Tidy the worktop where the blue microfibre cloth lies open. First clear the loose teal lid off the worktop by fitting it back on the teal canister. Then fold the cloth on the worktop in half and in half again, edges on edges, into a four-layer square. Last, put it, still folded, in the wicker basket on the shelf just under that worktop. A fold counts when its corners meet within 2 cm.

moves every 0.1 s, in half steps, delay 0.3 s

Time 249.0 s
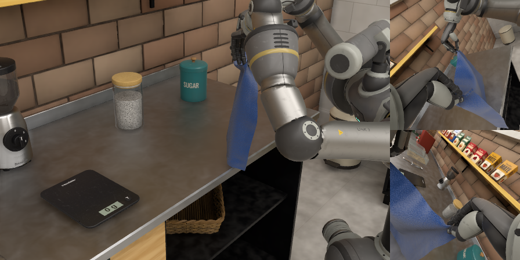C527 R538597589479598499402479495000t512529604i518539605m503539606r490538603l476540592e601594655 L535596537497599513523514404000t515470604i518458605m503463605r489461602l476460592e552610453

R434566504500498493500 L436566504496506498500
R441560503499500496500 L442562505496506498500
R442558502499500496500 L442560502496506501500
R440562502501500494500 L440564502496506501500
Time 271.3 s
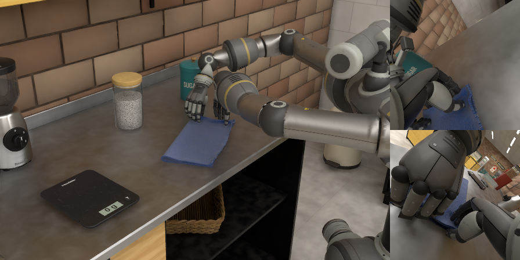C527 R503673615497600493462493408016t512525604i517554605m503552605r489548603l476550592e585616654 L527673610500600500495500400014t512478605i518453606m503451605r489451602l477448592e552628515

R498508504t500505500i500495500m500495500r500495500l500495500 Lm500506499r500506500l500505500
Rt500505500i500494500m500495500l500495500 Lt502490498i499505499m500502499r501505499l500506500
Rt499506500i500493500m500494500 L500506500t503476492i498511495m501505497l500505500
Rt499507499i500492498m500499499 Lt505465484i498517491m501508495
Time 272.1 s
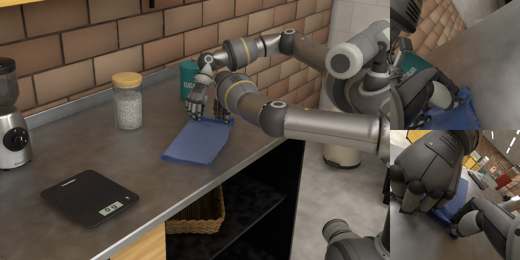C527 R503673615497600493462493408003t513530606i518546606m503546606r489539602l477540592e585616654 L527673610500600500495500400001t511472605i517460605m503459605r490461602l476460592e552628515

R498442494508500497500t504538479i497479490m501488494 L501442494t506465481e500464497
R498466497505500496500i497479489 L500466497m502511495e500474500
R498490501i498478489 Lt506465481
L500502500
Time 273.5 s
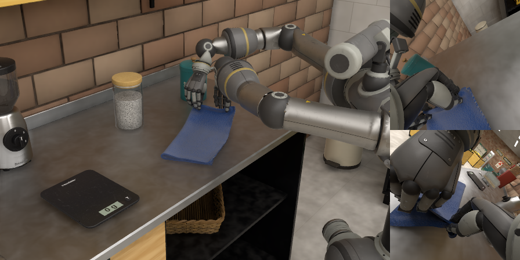C527 R502661614500600500462500407000t515532605i518545606m507544606r489539602l477539592e584611653 L527661609500600500495500400000t512470604i518459605m503459606r489461603l477460592e552621514

R501512502 L485544503
R501508502 L491528501
hold
R500500500
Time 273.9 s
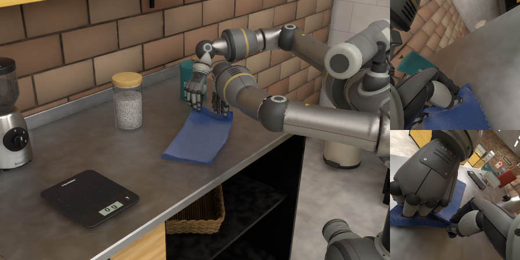C527 R502663615500600500462500407000t515532605i518545606m507544606r489539602l477539592e584611653 L525667610500600500495500400000t512470605i518459605m503459606r490462602l477460592e552625515

hold
hold
hold
hold
L499502498
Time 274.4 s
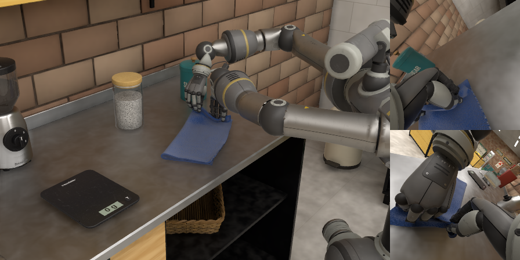C527 R502664615500600500462500407000t515532605i518545606m507544606r489539602l477539592e584611653 L524670610500600500495500400000t512470605i518459605m503459606r490462602l477460592e553627516

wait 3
Li499496501m500493500r501493500l499494500
Li498493501l497492502
Li498493501m501493500r501492501l496488503
Li498489501m501492500r501487504l497487502
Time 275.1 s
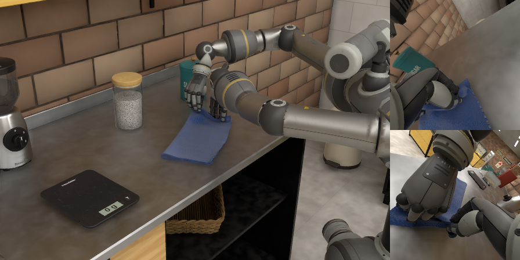C527 R502664615500600500462500407000t515532605i518545606m507544606r489539602l477539592e584611653 L524671610500600500495500400000t512470605i518459605m503459606r490462602l477460592e553627516

Li499486500m500491500r500486503l498487501
Li500488500m500491500r500487502l499486499
Li500492499m500490500r500489501l500486498
Li500493499m500489500r500489500l502490498
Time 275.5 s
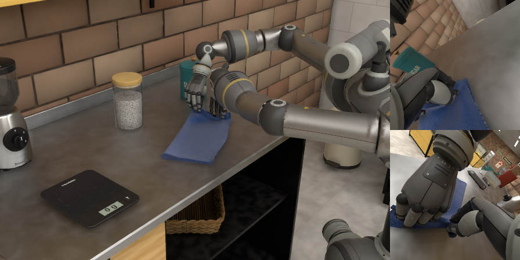C527 R502664615500600500462500407000t515532605i518545606m507544606r489539602l477539592e584611653 L524671610500600500495500400000t512452598i517440609m504444608r491450604l473447595e553627516

Li500493498m500489499r500489499l503491498
Li500493498m500490498r499490499l504491497
Li500493498m500490498r499490498l504490496
Lt502494494i500494498m500490498r499490498l502491496
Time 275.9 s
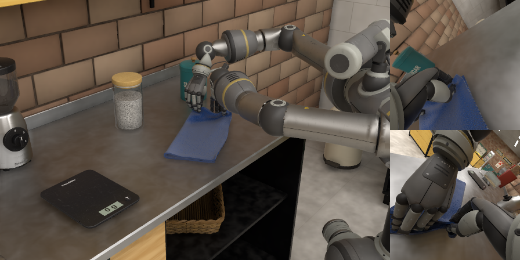C527 R502664615500600500462500407000t515532605i518545606m507544606r489539602l477539592e584611653 L524671610500600500495500400003t515443592i518424608m504430608r491434606l473431594e553627516

Lr500490497l500492497
Lr500493498l498493497
hold
hold
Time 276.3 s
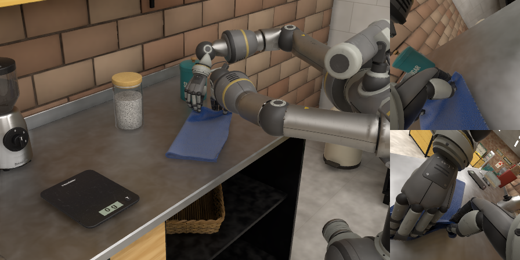C527 R502664615500600500462500407000t515532605i518545606m507544606r489539602l477539592e584611653 L524671610500600500495500400009t517439589i518416606m504417606r490421604l478421590e553627516

hold
Lt495504503i500493498m500493500r500494499l500498499
Lt494508505
hold
Lt497509506
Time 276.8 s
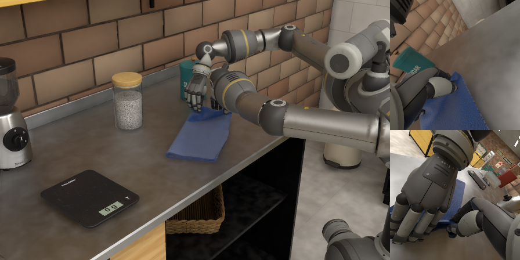C527 R502664615500600500462500407000t515532605i518545606m507544606r489539602l477539592e584611653 L524671610500600500495500400011t518438589i518415606m504414605r490414602l476414587e553627516

Lt498509505
Lt498508504
Lt498506503
Lt499503502
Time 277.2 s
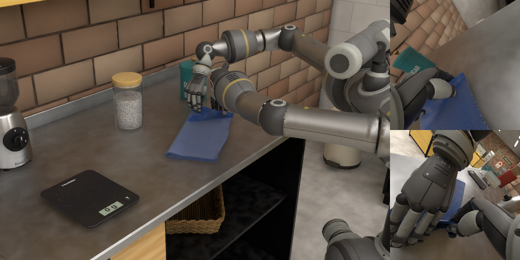C527 R502664615500600500462500407000t515532605i518545606m507544606r489539602l477539592e584611653 L524671610500600500495500400025t512447594i518410604m504407605r490408601l476412586e553627516

Lt502502502
Lt503502502
hold
hold
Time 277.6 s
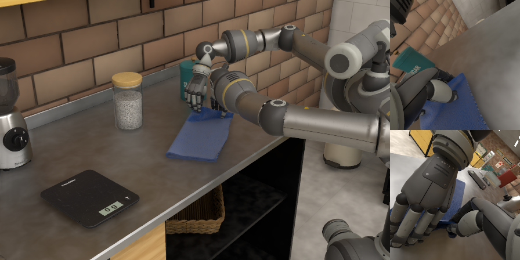C527 R502664615500600500462500407000t515532605i518545606m507544606r489539602l477539592e584611653 L524671610500600500495500400034t509455599i518410604m504407605r490408601l476412586e553627516

L500506507507500500500
L499514513514500499500
L500520510
L500520503
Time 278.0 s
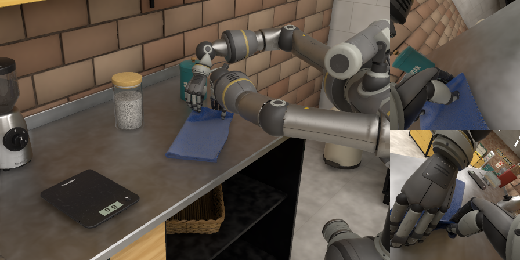C527 R502664615500600500462500407000t515532605i518545606m507544606r489539602l477539592e584611653 L524671610500600501495501400036t512457601i518410604m504407605r490408601l476412586e553627516

L501512502
L500508500
hold
hold
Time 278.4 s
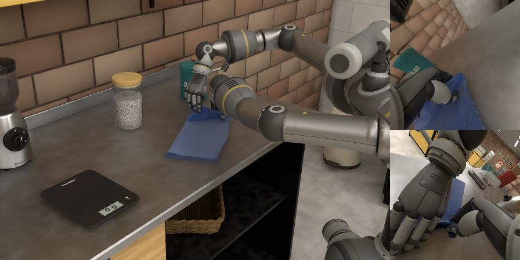C527 R503664615500600500462500407000t515532605i518545606m507544606r489539602l477539592e584611653 L524674612500600507495507400035t512456600i518410604m504407605r490408601l476412586e553631515

Lt501498499i500502501m500506500r500506501l500504502
Li500504501m500515502r499512503l499511505
Li501515503m499515501r499515503l497513506
Li502515503m498511502r499515502l498513504
Li502515502m498514499r500515500l499510502
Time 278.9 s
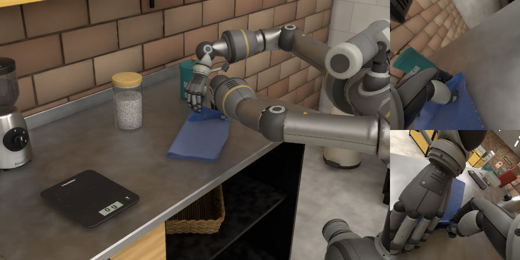C527 R503664615500600500462500407000t515532605i518545606m507544606r489539602l477539592e584611653 L524674612500600507495507400033t512455600i518411604m504409605r490410602l476414587e553631515

Li500515500m498515498r500515499
Li499515499m499515498r501515498l502506500
Li499515499m501511499r501511498l502506500
Li499515498m502509501l502506500
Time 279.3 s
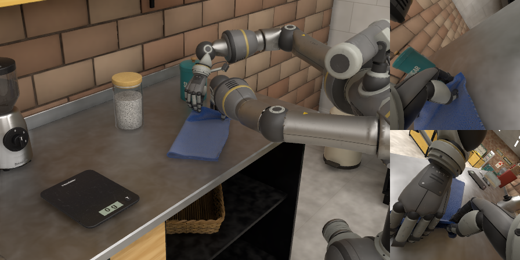C527 R503664615500600500462500407000t515532605i518545606m507544606r489539602l477539592e584611653 L524674612500600507495507400016t513453599i520427608m502423607r489429605l474430593e553631515

Li499515498m502508501l501505499
Li499515497m501509499l501504499
Li499514497m501511498
Li498514496m501511497
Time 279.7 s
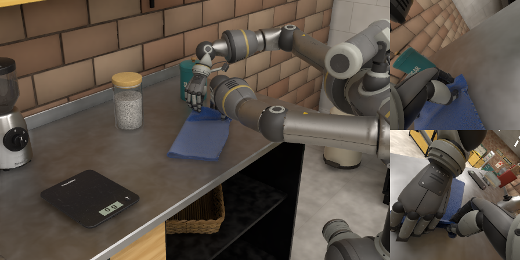C527 R503664615500600500462500407000t515532605i518545606m507544606r489539602l477539592e584611653 L524674612500600507495507400004t513454599i519437607m502439606r490444602l476437593e553631515

Lm501511497
Lm501512496
L498506497
R500498500 L499492496
R500494500 L503476493
R502492499 L507462490e490470483
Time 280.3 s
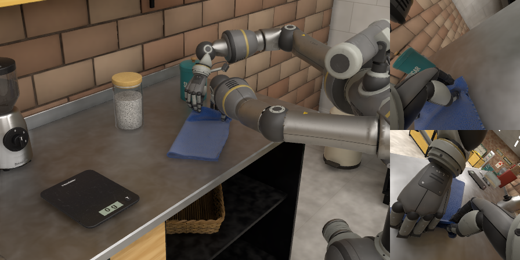C527 R503664615500600500462500407000t515532605i518545606m507544606r489539602l477539592e584611653 L524674612500600507495507400001t512457600i518443606m503444606r490445602l477441592e553631515

R502492499 L515456487
R502492499 L517454483
R500492497 L515458484
L510474490
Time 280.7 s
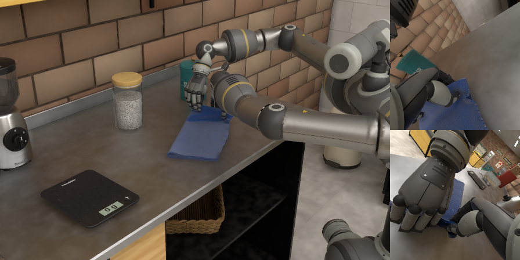C527 R503663615500600500462500407000t515532605i518545606m507544606r489539602l477539592e584611653 L525669611500600506495506400001t513460601i518445606m503447606r490445602l477441592e551628513

hold
hold
hold
R498500501 L506500501
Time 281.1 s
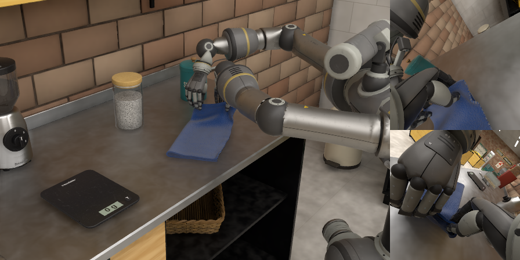C527 R503661614501600500462500407000t515532605i518545606m507544606r489539602l477539592e584611653 L527661608500600506495506400001t512460602i518445606m503447606r490444602l477441592e550623509

R496494498 L503494498
R490470475 L495470476502502499500
R482442451 L486442451504502499500e488470449
R478428432 L482428434504502499500e488450435
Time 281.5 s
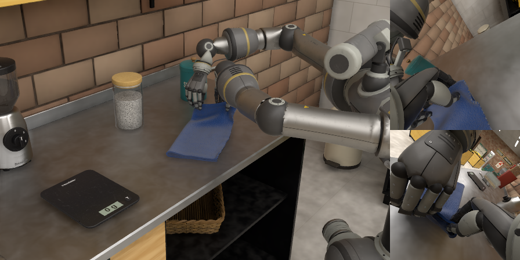C527 R503661614501600500462500407000t515532605i518545606m507544606r489539602l477539592e584611653 L528661608500600506495506400002t512461602i518446606m503447606r490444602l477441592e549623509

R477432428 L481430430504502499500e489452434
R474450423 L478448425503502498500e490482431
R471464415 L472464417504504499500
R470484408 L472484409504504499500
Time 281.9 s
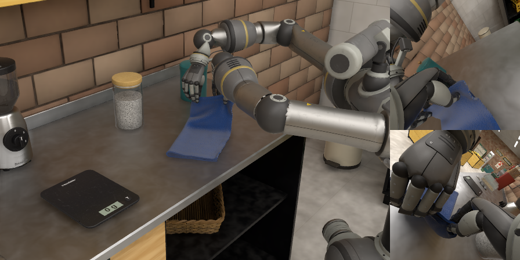C527 R500649603501600500462500407000t515532605i518545606m507544606r489539602l477539592e581606650 L524649597500600509494509401002t512461602i518446606m503447606r490444602l477441592e548617500

R471502405 L472502407506502498500
R472526407 L472524409506502498500
R471540412 L471538415504504499500e504534428
R475550422 L475548424503504500500e509534437
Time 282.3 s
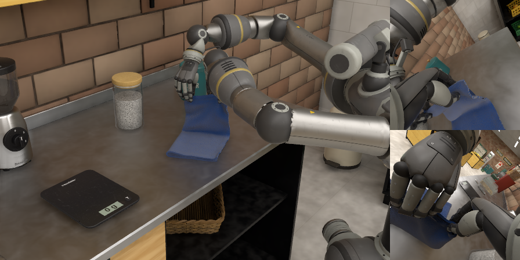C527 R495643585501600500462500407000t515532605i518545606m507544606r489539602l477539592e572599642 L518643580501599512492512401001t512461602i518446606m503447606r490444602l477441592e546616484

R480554431 L479554434503502500500e510538446
R485558445 L483558446e510542456
R486560456 L484560455502500499500e510540466
R487562462 L487562462502502499500e509540471
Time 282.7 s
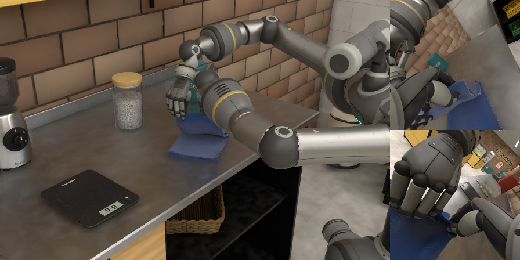C527 R489652567501600500462500407000t515532605i518545606m507544606r489539602l477539592e562598632 L513651562501599515490515402001t512460602i518446606m503448606r490444602l477441592e546623469

R490556465 L491556467503502500500e511536477
R495538479 L495536479e507522485
L498512494
hold
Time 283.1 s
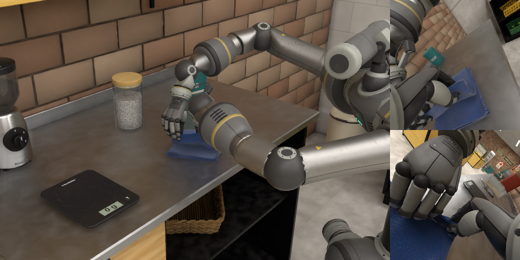C527 R486664558501600500462500407000t515532605i518545606m507544606r489539602l477539592e555603625 L510664553502599517490517402001t512460602i518446606m503448606r490445602l477441592e548632461

hold
L499502498
R500496503 L500496503
R503470515 L503470515
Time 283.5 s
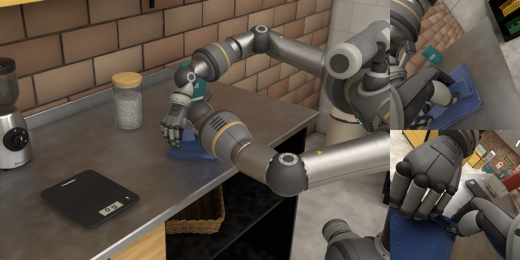C527 R486667556500600500462500407000t515532605i518545606m507544606r489539602l477539592e553604623 L509667551502598517490517402001t512460602i518446606m503448606r490445602l477441592e549634459

R505442528 L507442530
R509430540 L512430541500500500500
R512436548 L514434547
R515444558500500500500 L515442558496498501500e490452547
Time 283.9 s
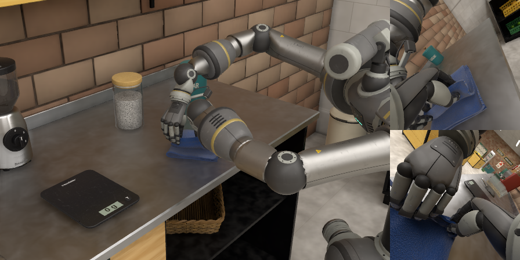C527 R486663558500600500462500407000t515532605i518545606m507544606r489539602l477539592e554604624 L509663553502598517490517402001t512460602i518446606m503448606r490445602l477441592e549633460

R518448569 L518450569493498500500e491446559
R521450574 L522454575491498501500
R520462565 L519466568493498500500
R503500515 L505500516500500500500
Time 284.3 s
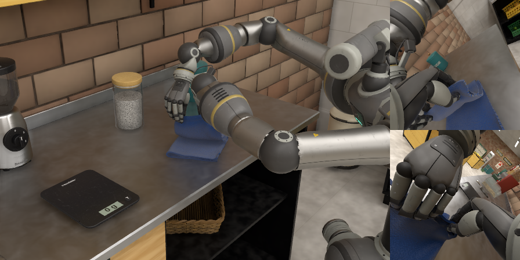C527 R489650569500600500462500407000t515532605i518545606m507544606r489539602l477539592e561599630 L512650564502599515490515402001t512460602i518446606m503448606r490445602l477441592e546625468

R489538461 L490536463507502500500
R482558434 L482556434510502500500
R483558443 L483558443509502499500
R490556458 L490554458e508536457
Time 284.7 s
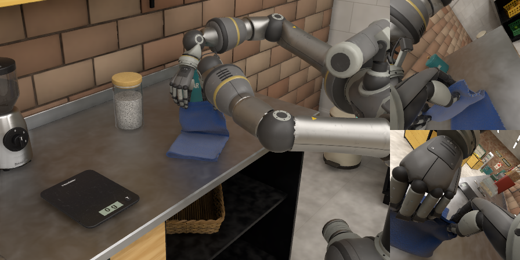C527 R491646577500600499462499407000t515532605i518545606m507544606r489539602l477539592e567598636 L515646573502599512491512401001t512461602i518446606m503448606r490445602l477441592e546618478

R491558460 L492554461
R490560463 L491556464
R491554467 L492554469
R496534481 L497532482
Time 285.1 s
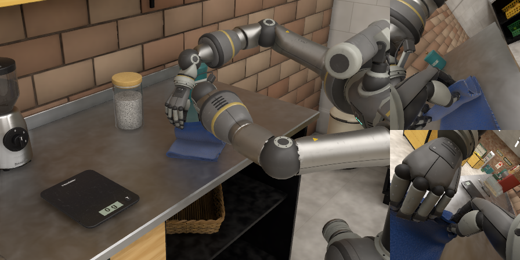C527 R488658566500600500462500407000t515532605i518545606m507544606r489539602l477539592e560601630 L512658562502598517490517402001t512460602i518446606m503448606r490445602l477441592e547629467

L500510493
R500500500
hold
hold
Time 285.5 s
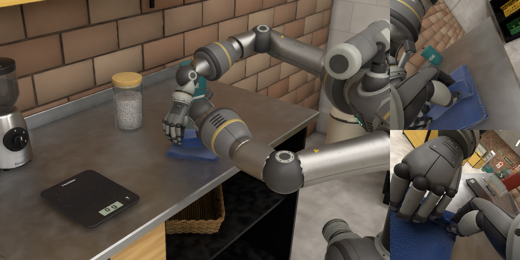C527 R487668560500600500462500407000t515532605i518545606m507544606r489539602l477539592e555605626 L511667556502598517490517402001t512460602i518446606m503448606r490445602l477441592e548635462

hold
L501500502501500502500
L501498502
hold
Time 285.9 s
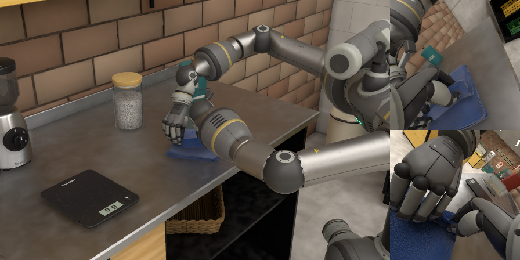C527 R487668560500600500462500407000t515532605i518545606m507544606r489539602l477539592e555605626 L511667556503598517490517402001t512460602i518446606m503448606r490445602l477441592e548635462

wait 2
R498500497t502532483i499483492m497491495r500503501l499503501 L500500497497500500500t501517503i500502499m500499499r500502500l500503500
R498500494t500510495i500500499m497504499r499514502l496514503 L498500494496500501500t501523503i500498499m501495499r500499500l501500500
R499500491t498482500i501523501m498522501r499526502l498525502 L498500494496500501500t501527501i499493499m501490499r500494500l500496500
R500500493t499471500i501525500m498526500r500528500l502529499 L499500491496500501500i500489500m500489500r500491500l500491500
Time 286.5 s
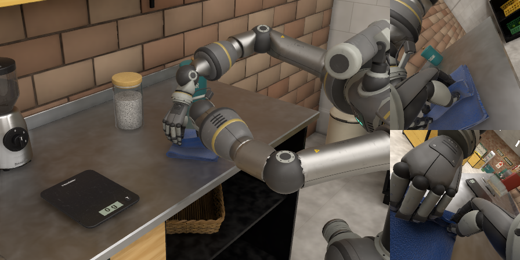C527 R487667560500600500462500407000t515532605i518545606m507544606r489539602l477539592e555605626 L511667556502598518490518402001t512460602i518446606m503448606r490445602l477441592e548635462

R498500494t499470500i500521499m498521499r501517499l503521497 L499500491496500501500t500509500i500489501m500490501r500490500l500490500
R498500494t500485499i500512498m499512498r502508498 L497500492496500501500t500505500i500489500m500490500r500489500l500490500
R500500493i500505499r501507498l501505498 L498500494496500501500t500506500i500490500m500490500r500489500l500490500
R500500493m500502500r500505499 L499500491493500500500t500505500i500493500r500492500
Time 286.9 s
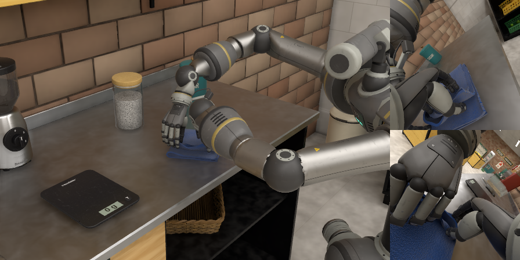C527 R487667559500600500462500407032t513519605i518563607m504563607r488563604l474564594e554605625 L510667555502599514490514402035t513487604i517440605m504439605r490440602l477438592e548634462

R498494487 L495500476487500502500m500496500
R496484481r500501500 L492498461481500501500l500499500e500470490
R494462485498502501500 L492492454477500502500
R491440491497506502500 L493484456477500502500
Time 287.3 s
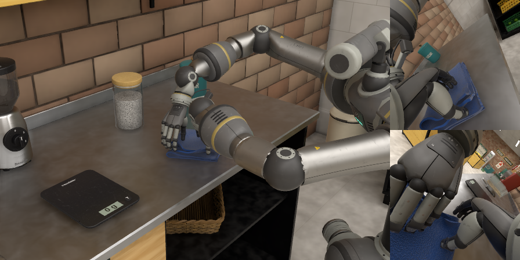C527 R486667557500600500462500407058t513504604i518574606m503574605r490574602l477573592e554605624 L510667553501599510490510401055t513494604i518427605m504427605r490427602l477425592e548632462

R492422499497510502500 L501460467
R492420499496510501500 L504438475496500501500
R493446500 L508428480e507458485
L507432485
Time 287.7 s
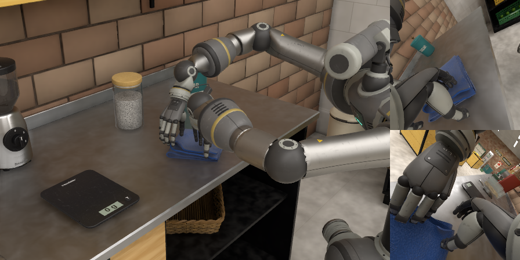C527 R485660555499600499460499408058t513504604i518574606m503574605r489575602l477573592e554601622 L508666544500600495490495401057t513496604i518426605m504426605r490425602l477424591e548626460

L504456492
R500502500
hold
hold
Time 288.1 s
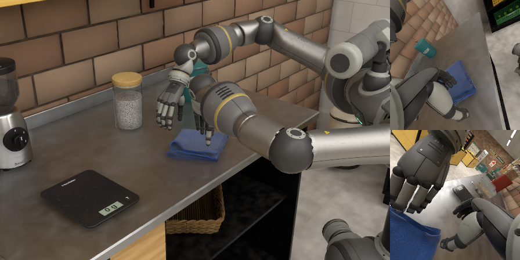C527 R484648554499600497456497410058t513504604i518574606m503574605r489575602l477573592e555597622 L510652539499600493490493401057t513496604i518426605m504426605r490425602l477424591e549618457

R501500504500514500500t500502500i500499500m500498500r500498500l499501500 L507492473503484500500
R499502506500530500500t500506500i500496500m500495500r500495500l499498500 L509486444504470499500
R501500504502536499500i500493500m500495500r500495500 L511482430506464501500
R500502507502536499500t500505500i500496500m500495500r500495500l500498499e511478502 L514484433506464501500e540486422
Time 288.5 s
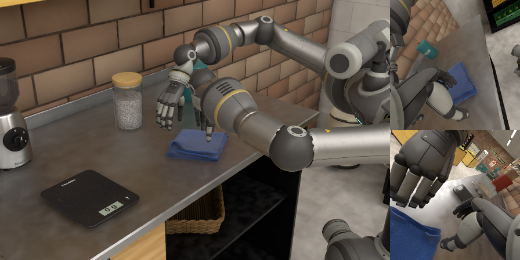C527 R484649554499600497456497410058t513504604i518574606m503574605r489575602l477573592e555597622 L510650539499600493490493401057t513496604i518426605m504426605r490425602l477424591e549617457

R497504510502536499500t500505500i500496500m500495500r500495500l500498499e508484501 L514486433506462501500
R499506508502536499500t500505500i500496500m500495500r500496500l500497500e508486501 L514486433506462501500
R499502506502536499500t500501500i500499500m500499500r500497500l500497500e506482495 L519486437504464499500
R500504507502536499500t500509499i500495499m500497499e504482492 L521488440503464500500
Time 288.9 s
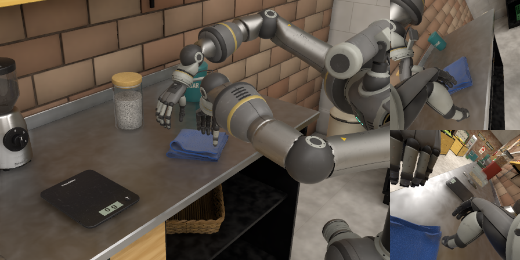C527 R484649556499600498436498423047t513509604i518568606m503569605r490569602l477571592e558591623 L512646526500600497514497401057t513496604i518426605m504426605r490425602l477424591e556615441

R499506506502536499500t500501500i500499500m500499500e504488495 L521492443500464500500
R498508504502536499500t500503500i500497500m500498500e500492493 L522492442500464500500
R501506504500536500500t500497500i500501500m500501500e499496496 L527490446500464500500
R502512503500536500500e495500494 L530492446500462500500
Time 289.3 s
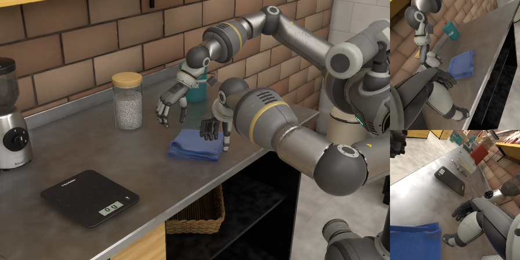C527 R483650558499600499418499442038t513514604i518565605m503565605r490565602l477567592e559588622 L516644513500600500540500408057t513496604i518426605m504426605r490425602l477424591e567613427

R500514503500536500500m500501500e493504493 L529494447500462500500
R500514503500536500500e490510493 L525494450500466500500
R501514502500536500500e488514494 L517496468499478498500
R503518500500536500500e487516492
